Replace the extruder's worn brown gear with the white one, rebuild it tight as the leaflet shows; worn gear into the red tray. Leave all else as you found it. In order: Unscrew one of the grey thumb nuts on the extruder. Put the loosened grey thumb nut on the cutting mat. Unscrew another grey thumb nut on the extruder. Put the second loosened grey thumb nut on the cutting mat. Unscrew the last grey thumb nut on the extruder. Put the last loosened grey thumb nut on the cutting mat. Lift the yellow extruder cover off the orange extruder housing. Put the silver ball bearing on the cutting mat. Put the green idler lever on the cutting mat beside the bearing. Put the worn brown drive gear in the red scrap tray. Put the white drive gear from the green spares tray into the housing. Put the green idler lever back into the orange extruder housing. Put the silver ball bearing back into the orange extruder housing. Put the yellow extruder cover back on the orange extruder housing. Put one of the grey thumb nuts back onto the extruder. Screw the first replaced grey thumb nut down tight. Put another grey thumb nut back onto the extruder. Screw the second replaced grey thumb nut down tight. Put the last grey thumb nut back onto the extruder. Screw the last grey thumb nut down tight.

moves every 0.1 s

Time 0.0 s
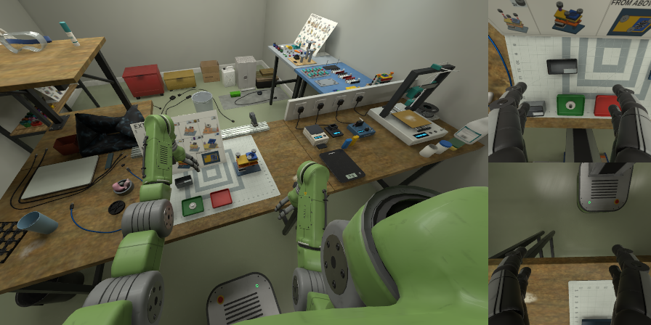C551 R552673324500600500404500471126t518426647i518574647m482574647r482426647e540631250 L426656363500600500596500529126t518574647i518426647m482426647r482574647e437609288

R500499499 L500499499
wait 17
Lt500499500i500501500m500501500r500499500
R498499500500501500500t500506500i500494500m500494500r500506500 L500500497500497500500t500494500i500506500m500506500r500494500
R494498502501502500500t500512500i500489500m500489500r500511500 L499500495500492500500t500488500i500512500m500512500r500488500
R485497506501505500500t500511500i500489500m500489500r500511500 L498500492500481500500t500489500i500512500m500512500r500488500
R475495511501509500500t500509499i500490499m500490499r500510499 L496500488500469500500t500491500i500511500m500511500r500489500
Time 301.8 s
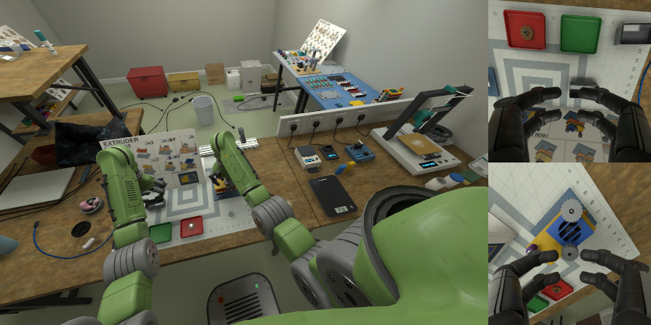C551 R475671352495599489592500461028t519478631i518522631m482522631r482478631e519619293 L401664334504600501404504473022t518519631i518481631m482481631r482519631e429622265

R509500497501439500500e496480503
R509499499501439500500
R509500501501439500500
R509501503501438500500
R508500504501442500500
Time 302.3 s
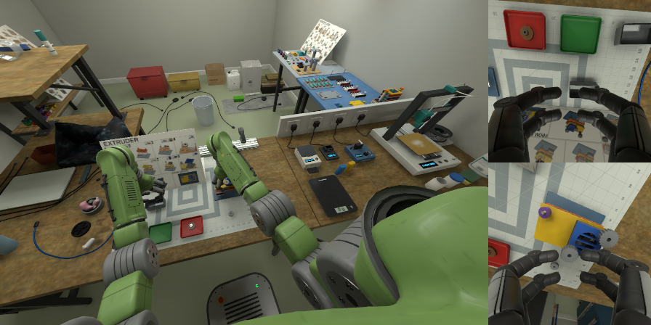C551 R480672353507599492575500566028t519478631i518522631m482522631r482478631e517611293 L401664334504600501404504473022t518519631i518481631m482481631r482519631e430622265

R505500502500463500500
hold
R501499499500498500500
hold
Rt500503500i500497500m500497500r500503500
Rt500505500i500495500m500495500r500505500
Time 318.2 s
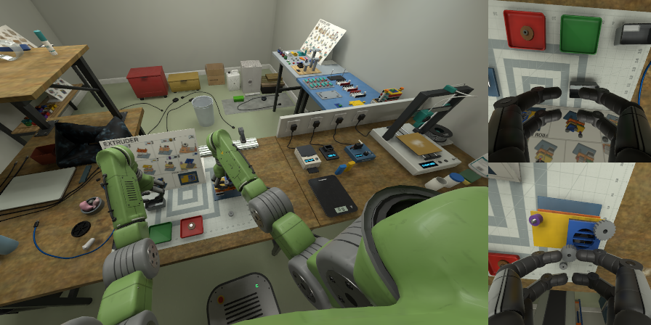C551 R478672352504599485597500525018t518483630i518517630m482510628r482489628e516612296 L401664334503600501404504473022t518519631i518481631m482481631r482519631e429622265

R492501498500561500500
R492501500500561500500m500499500
R493500502500561501500t500503499i500493497r500501500
R493500503500562501500t500504499i500492497m500498500r500502500
R495501505499562501500t500504498i500491496m500498499r500502499
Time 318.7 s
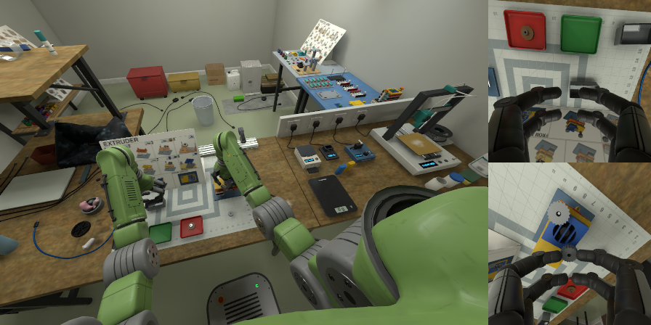C551 R474672353488599490565500424018t518483630i518517630m482509628r482490628e519622293 L401664334503600501404504473022t518519631i518481631m482481631r482519631e429622265

R496501506499561501500t500507498i500488496m500495499r500504499e504513494
R498501507500561500500t500507497i500488495m500495498r500504498
R499501507500561500500
R501501507500562500500t501506498i500489496m500499500r500501500
R503501507500562500500t501505498i500492497m500502501r500499501
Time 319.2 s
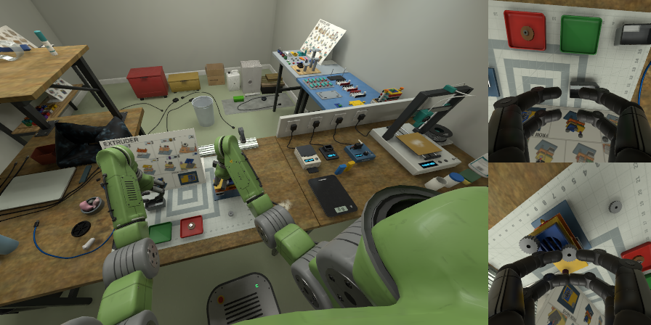C551 R473672358485599506460500408017t518483630i518516631m482506627r482493627e520629290 L401664334503600501404504473022t518519631i518481631m482481631r482519631e429622266

R505501506500561500500t500504499i500493498m500503502r500498502
R507501505501562500500t500503499i500494498m500503502r500497502
R508501503501562500500i500495498m500503501r500497501
R508502502501561500500t500502499m500503501r500497501
R509502500500561500500i500496499
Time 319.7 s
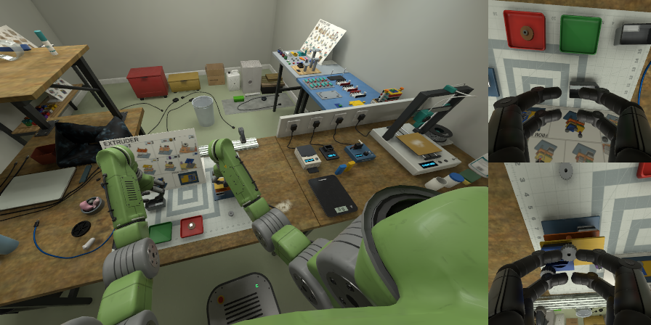C551 R477672361499599516400500496018t519483630i518516631m482510629r482489629e519632289 L401664334503600501404504473022t518519631i518481631m482481631r482519631e429622266

R509501498500562500500i500497499
R509501496500562499500t500504498i500495498m500499499r500501499
R508501494500562499500i500493498m500497499r500502499
R507501493500562499500t500505498i500493497r500503498
R505501492500561499500m500498499r500502499
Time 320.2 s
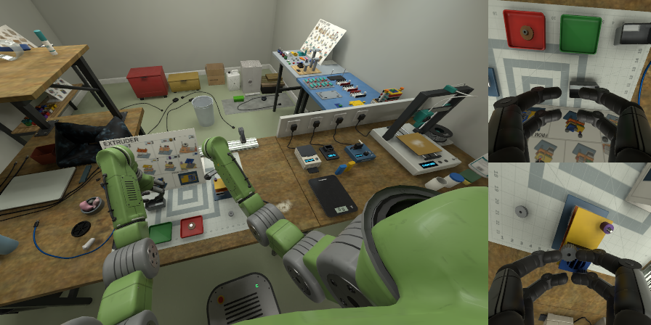C551 R481672358514599508453500588018t518483630i518516631m482509629r482490629e515630293 L401664334504600501404504473022t518519631i518481631m482481631r482519631e430622265

R503501491500561499500
R502501491500558499500
R501501494500537499500
R501501497500514499500i500493498m500501501r500499501
Rt500504499i500494498
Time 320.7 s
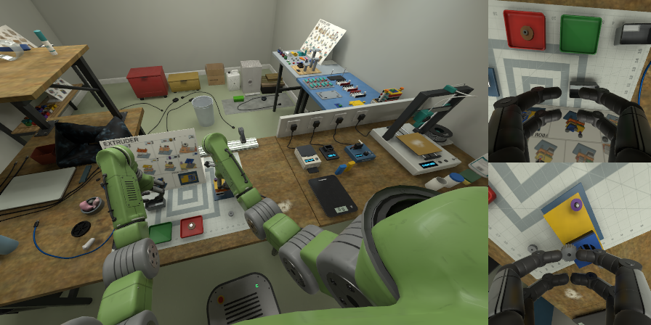C551 R481672355516599495528500596018t518483630i518516631m482508628r482491628e513628296 L401664334503600501404504473022t518519631i518481631m482481631r482519631e429622265

hold
R502501499500498500500t500503499i500496499
R502501499500493500500t500501500i500498500
R502501501500484499500t500499500i500501500
R502501503500466499500t500498500m500501500r500499500
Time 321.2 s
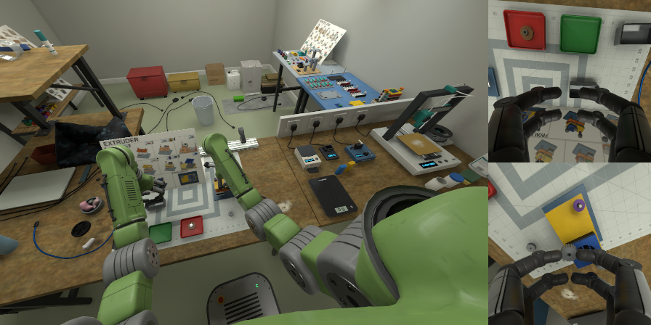C551 R481672356516599497519500598018t518483630i518516631m482509629r482490629e514629296 L401664334504600501404504473022t518519631i518481631m482481631r482519631e430622265

R501501505500448499500t500497500i500503500m500502500r500498500
R499500506500440500500t500497500i500503500m500503500r500497500
R498499506500439500500t500495500i500506500m500508500r500492500e506501491
R496498506500439500500t500497500m500510501r500491501
R495499505500440500500t500499500i500502500m500509501r500492501
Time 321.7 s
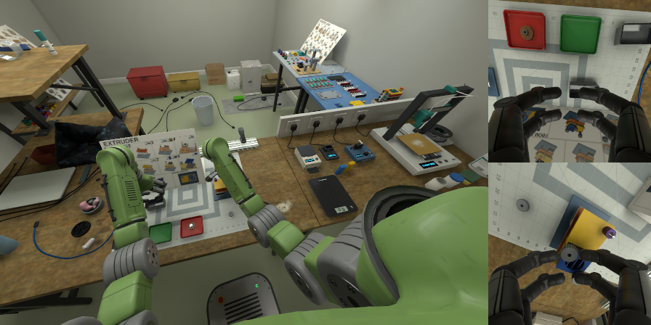C551 R480672359511599512426500567029t518477630i518523631m482516629r482484629e516631291 L401664334504600501404504473022t518519631i518481631m482481631r482519631e430622265

R494499503500440500500r500495501
R493499502500440500500m500503501r500497501
R493499499500440500500
R493499498500440500500
R494499496500440500500
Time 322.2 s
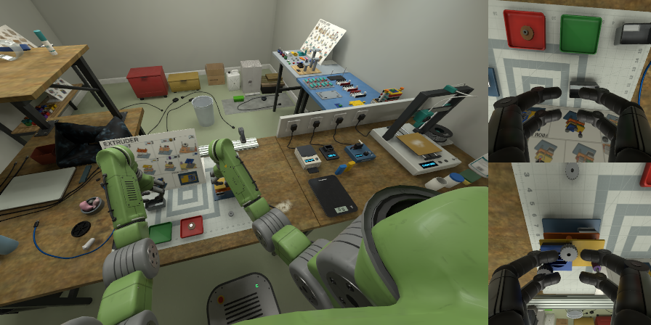C551 R475672360495599515406501465029t518478630i518523631m482522631r482478630e520631289 L401664334504600501404504473022t518519631i518481631m482481631r482519631e429622265

R494500494500440501500
R496500493500440501500
R497499492500439500500
R499499491500439500500
R500499491500439500500
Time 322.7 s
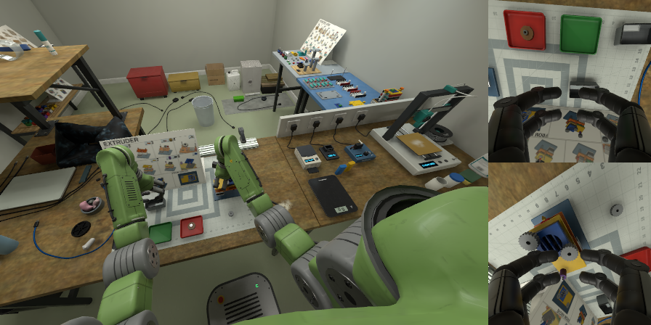C551 R472672357484599502489500401029t518478630i518523631m482522631r482478630e521628291 L401664334504600501404504473022t518519631i518481631m482481631r482519631e429622265

R502499491500440500500
R504499492501440500500
R506499493501440500500
R507499493500439500500
R507499494500439500500
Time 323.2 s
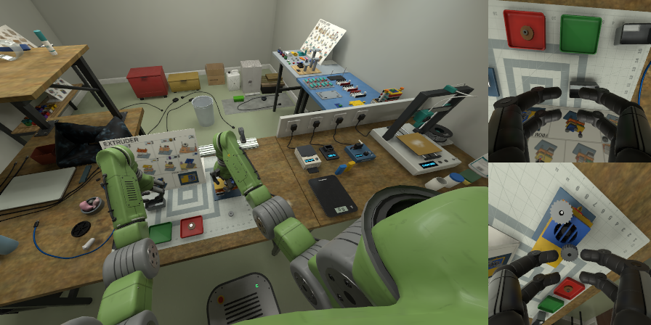C551 R475672353491599487583500445029t518478630i518523631m482522631r482478630e519620294 L401664334503600501404504473022t518519631i518481631m482481631r482519631e429622265

R508499496500439500500e493477506
R509499499501439500500
R509500500501440500500
R508500501500440500500
R508500503500444500500
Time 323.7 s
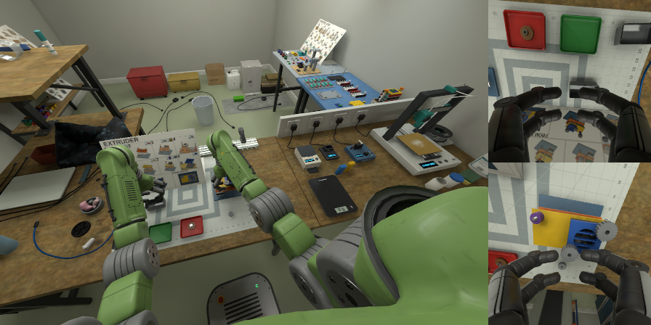C551 R479672352507599486587500549029t518478630i518523631m482522631r482478630e516610295 L401664334504600501404504473022t518519631i518481631m482481631r482519631e430622265

R505499502500464500500
hold
R501499500501498500500
hold
R501499499500500500500
